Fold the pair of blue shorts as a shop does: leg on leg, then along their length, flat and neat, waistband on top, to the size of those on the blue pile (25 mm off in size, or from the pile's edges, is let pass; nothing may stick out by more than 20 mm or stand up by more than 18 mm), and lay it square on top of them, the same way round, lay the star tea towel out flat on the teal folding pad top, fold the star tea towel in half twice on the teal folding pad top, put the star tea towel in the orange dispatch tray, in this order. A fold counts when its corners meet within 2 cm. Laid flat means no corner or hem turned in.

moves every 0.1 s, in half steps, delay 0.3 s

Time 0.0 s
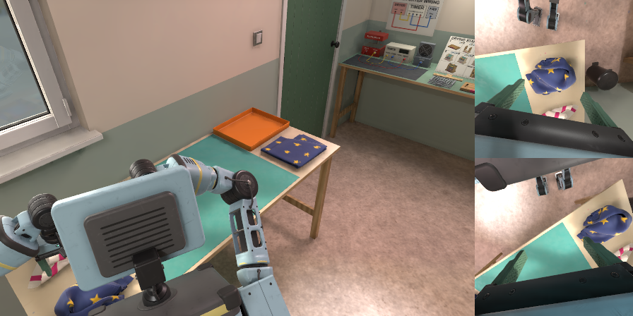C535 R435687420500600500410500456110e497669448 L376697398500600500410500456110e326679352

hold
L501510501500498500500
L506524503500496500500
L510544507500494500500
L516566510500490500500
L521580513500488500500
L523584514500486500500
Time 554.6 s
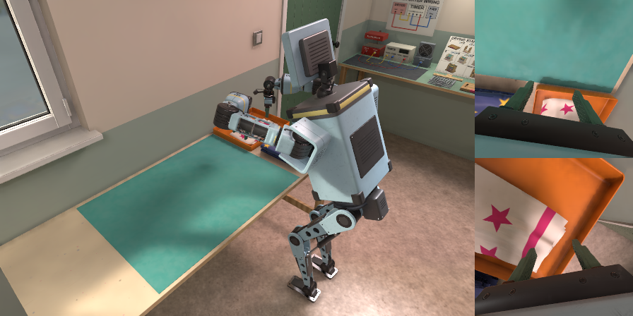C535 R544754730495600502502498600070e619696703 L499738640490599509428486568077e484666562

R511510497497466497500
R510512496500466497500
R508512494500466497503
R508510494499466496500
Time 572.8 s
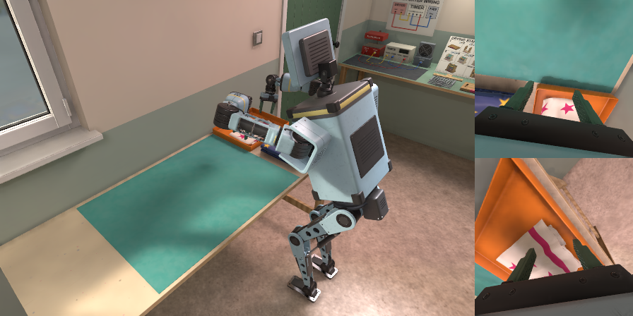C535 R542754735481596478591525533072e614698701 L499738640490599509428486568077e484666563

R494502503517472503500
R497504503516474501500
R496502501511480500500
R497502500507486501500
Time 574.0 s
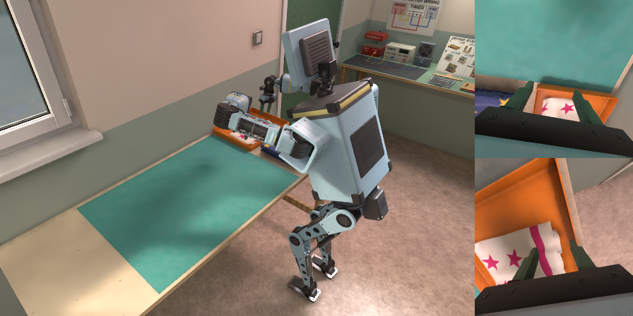C535 R540755736484598491573518566059e615697702 L499738640490599509428486568077e484666563

R500502500500494500500
R501502499501488499493
R501504499503480497500
R500506500504472499495
R501506501504470499500
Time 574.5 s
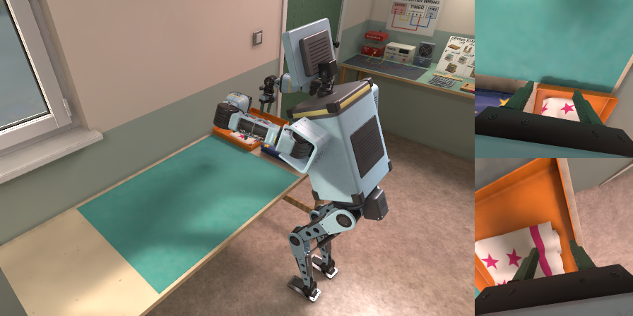C535 R540755736484598490571518568057e615697702 L499738640490599509428486568077e484666563

R501506501506468497495
R501506501504468496500
R501508501503468497495
R501506501504470499500
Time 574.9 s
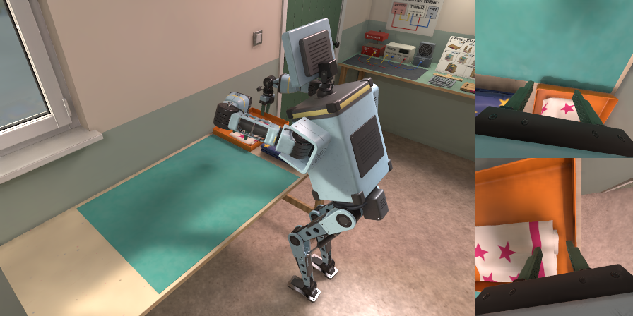C535 R541756736488599490556515581042e613697701 L499738640490599509428486568077e484666563

R500506500504470499495
R500504500504468496500
R500506500504468496496
R500506500504468499500
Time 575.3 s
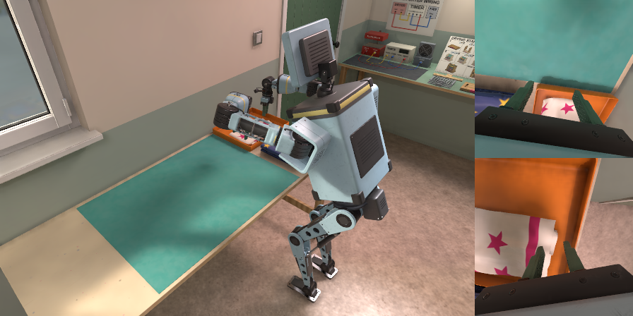C535 R541758736492599491536511593032e610697700 L499738640490599509428486568077e484666563

R501506501504468499494
R501504501503468497500
R500504503504470496495
R500506503506470497500
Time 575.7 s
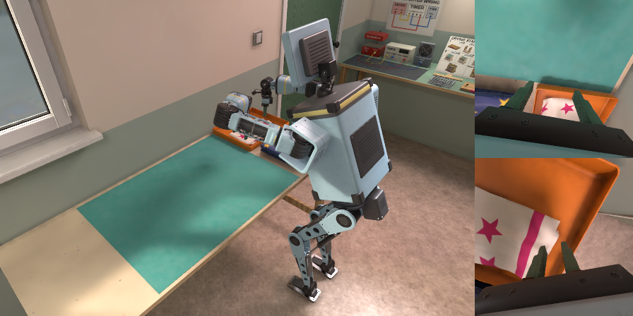C535 R541759736496600493513508599023e608697698 L499738640490599509428486568077e484666563

R500506503504470499500
R501504501501476499500
R500504500501484499500
R500502500
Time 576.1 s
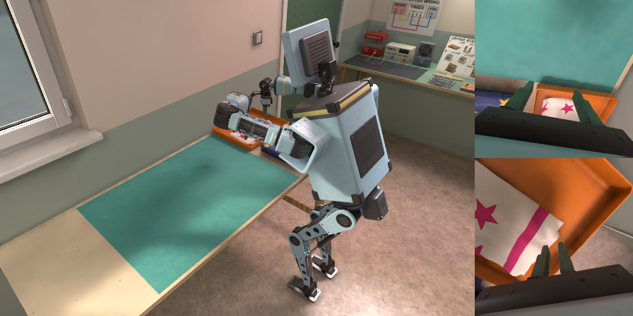C535 R541760737500600496490504599017e606697697 L499738640490599509428486568077e484666563

R500500500500498500503
hold
R500500500
R500500500500500500495
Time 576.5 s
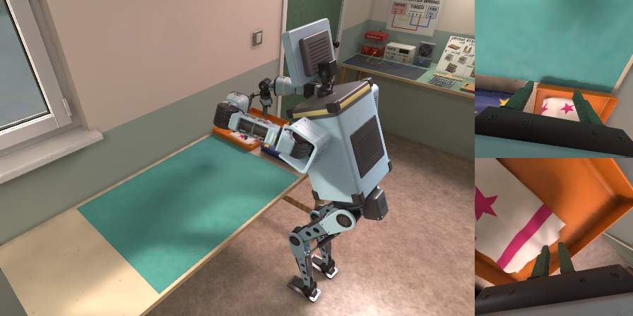C535 R541761737501600496480504598017e605697697 L499738640490599509428486568077e484666563

hold
hold
hold
R500502500
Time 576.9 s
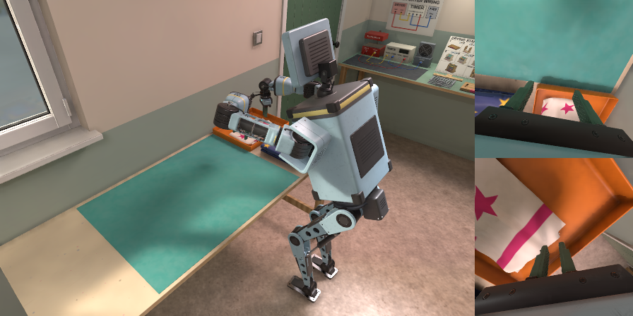C535 R541761737501600496479504598015e605697697 L499738640490599509428486568077e484666563

R499504499
R499508496
R499510496
R500512497
R499512496
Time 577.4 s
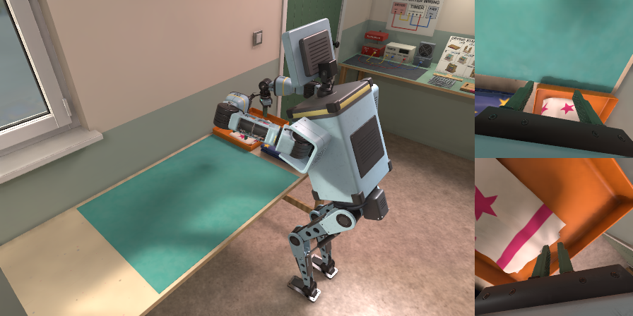C535 R541761737501600496479504598015e605697697 L499738640490599509428486568077e484666563

R499512496
R500512497
R500512500
R499512501
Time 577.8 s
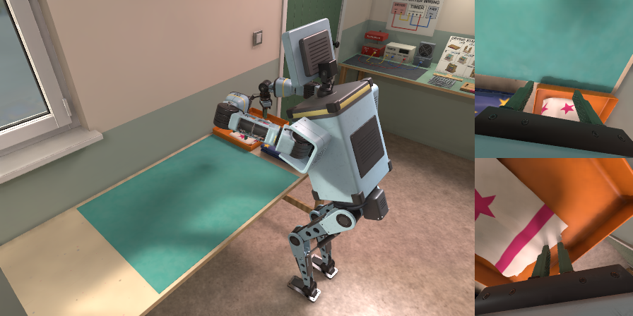C535 R541764736501600496480504598015e605698697 L499738640490599509428486568077e484666563

R499508501
R499506501
hold
hold
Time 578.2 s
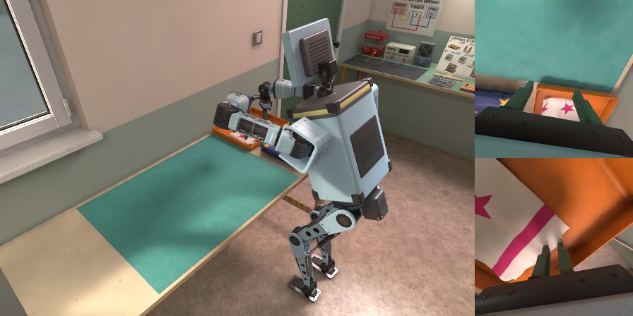C535 R541766736501600496479504598015e604700696 L499738640490599509428486568077e484666563

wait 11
R500502500
R499504501
R499506501
R499506501
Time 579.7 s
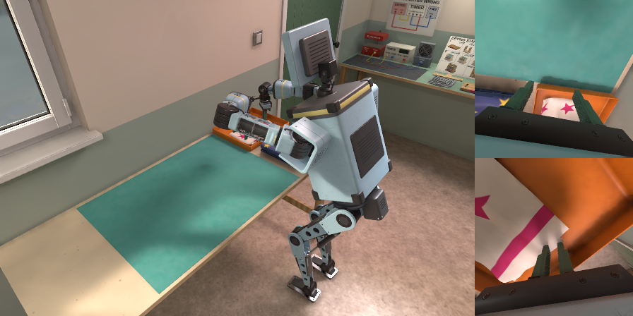C535 R540767736501600496479504598015e603700695 L499738640490599509428486568077e484666563

R499508501
R500508500
R500508500501500499500
hold
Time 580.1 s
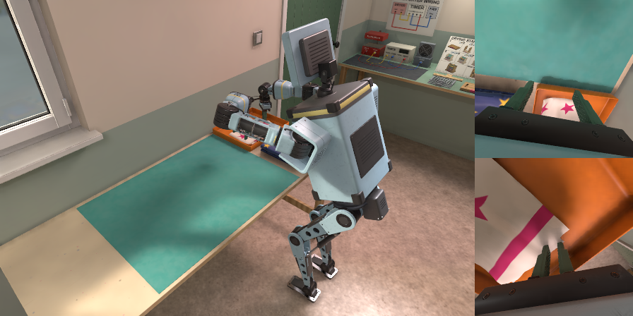C535 R540768736501600496479504598015e602700695 L499738640490599509428486568077e484666563

hold
hold
hold
hold
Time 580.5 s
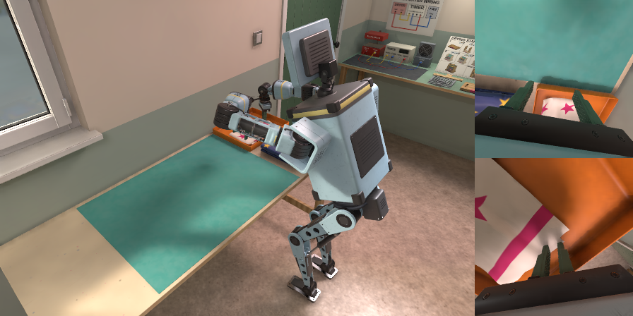C535 R540768736501600497479504598015e602700694 L499738640490599509428486568077e484666563

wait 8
R501508499500500500500
R501508499497500500500
R500508500496500499500
R500508500494500497500
R500508500494500497500
R500508500496500499500
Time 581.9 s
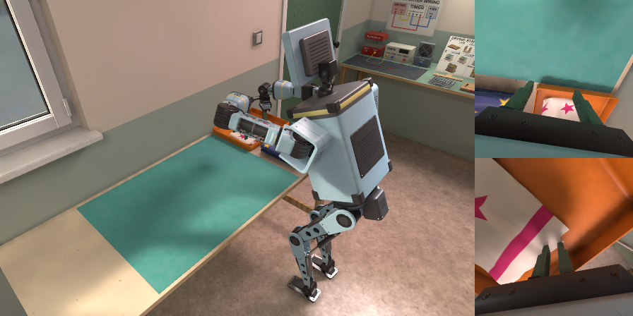C535 R540768736500600495479505598015e602700694 L499738640490599509428486568077e484666563

R500506500496500499500
hold
hold
R501508499
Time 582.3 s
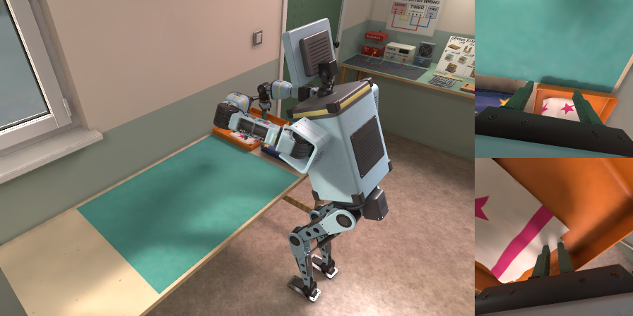C535 R540768736501600491479509597015e596700690 L499738640490599509428486568077e484666563

hold
hold
hold
hold
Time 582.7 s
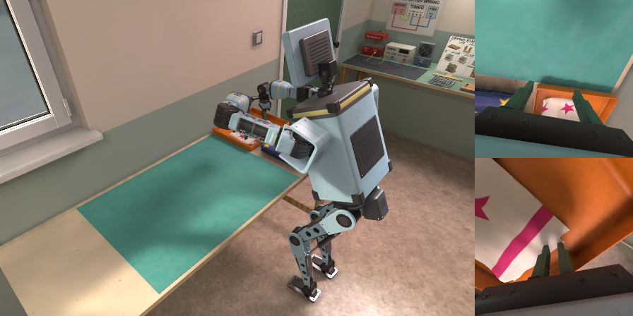C535 R540768736502600491479509597015e593699688 L499738640490599509428486568077e484666563

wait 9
R501506499500496500504
R501506499500486500500
R504508499503478500506
R503508497503478500500
R506506497503480500504
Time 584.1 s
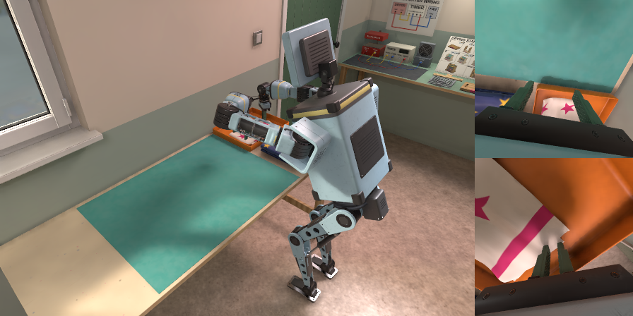C535 R540768736502600491478509597017e594700689 L499738640490599509428486568077e484666562

R506506497501482499500
R504508499500488500500
R503508497500494500500
hold
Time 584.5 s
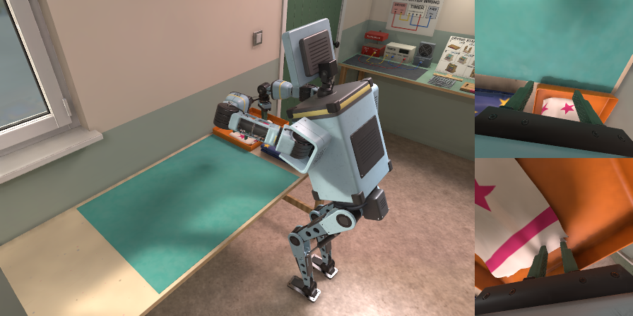C535 R540768736502600493464507593026e599700692 L499738640490599509428486568077e484666562

R503508500
hold
hold
hold
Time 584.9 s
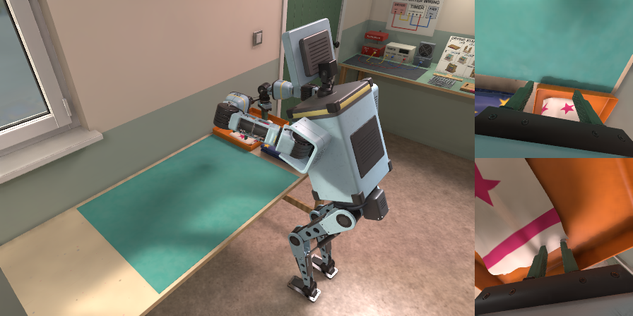C535 R541768736502600494459506591026e600700693 L499738640490599509428486568077e484666563

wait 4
R503508500500498497503
R504508499500494497500
R504506499501492499504
R504508499501492499500
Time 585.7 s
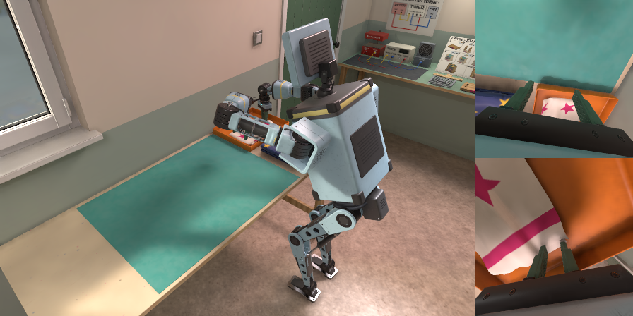C535 R541768736502600494458506591026e600700693 L499738640490599509428486568077e484666563

R506508500501492499504
R506508497501492499500
R506508497501492499500
hold
